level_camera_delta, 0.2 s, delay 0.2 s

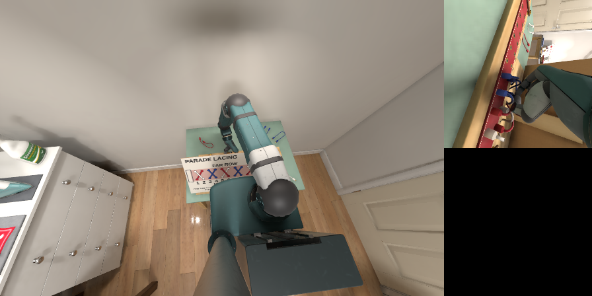R 44 915 379, -35 72 -60, 87 1 -50, 0, tips 16 37 106, 19 50 108, 7 45 63. Base. Head -6 63. Camera 965, 0 89 45, 100 0 0

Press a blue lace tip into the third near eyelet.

R501507499500500500500t502508496i502493495m500500500 B500500500
